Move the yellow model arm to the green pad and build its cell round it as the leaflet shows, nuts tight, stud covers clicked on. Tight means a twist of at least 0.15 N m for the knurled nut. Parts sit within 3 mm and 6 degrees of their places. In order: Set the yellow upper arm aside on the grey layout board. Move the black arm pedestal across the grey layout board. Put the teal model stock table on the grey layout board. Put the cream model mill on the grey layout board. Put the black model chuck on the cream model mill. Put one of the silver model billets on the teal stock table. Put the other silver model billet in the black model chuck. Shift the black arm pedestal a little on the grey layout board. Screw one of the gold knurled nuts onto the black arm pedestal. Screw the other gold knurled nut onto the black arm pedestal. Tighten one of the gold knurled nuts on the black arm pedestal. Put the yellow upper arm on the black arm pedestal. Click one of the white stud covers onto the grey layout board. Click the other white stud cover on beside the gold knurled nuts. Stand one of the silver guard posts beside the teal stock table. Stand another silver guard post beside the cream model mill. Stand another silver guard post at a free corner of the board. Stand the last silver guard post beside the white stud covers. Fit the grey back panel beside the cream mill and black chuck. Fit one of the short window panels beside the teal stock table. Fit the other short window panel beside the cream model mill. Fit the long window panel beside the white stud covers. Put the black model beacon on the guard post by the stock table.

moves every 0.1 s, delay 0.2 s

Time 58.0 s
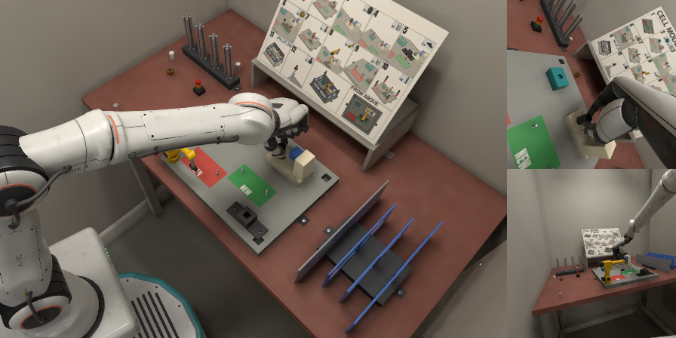C558 R521716400526596494528499596006t521548676i522587677m510564589r486560580l469559572e417618318

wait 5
R499499500t502513497r500501499
hold
R499499499
hold
hold
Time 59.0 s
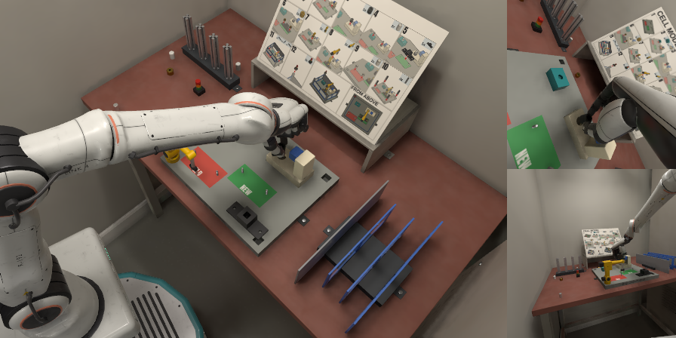C558 R520716400526596494528499596006t521548676i522586677m510564589r486561579l469559572e417618318

hold
R500501499
R500503498501500499500
R500505498501500498500
R500505498501500498500
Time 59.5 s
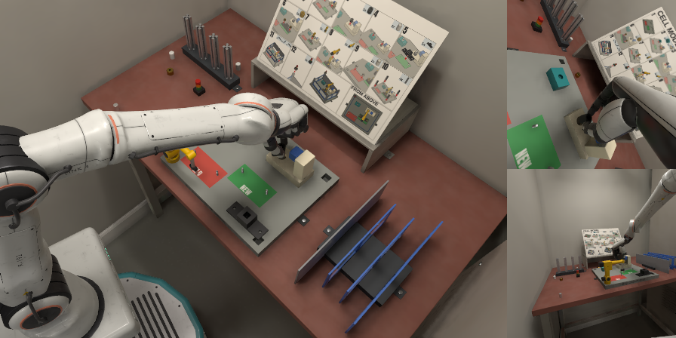C558 R521717400526596494528498596006t521548676i522586677m510564589r486561579l469559572e417618318

R500505498
R500504498500500499500
R500505499
R499505499
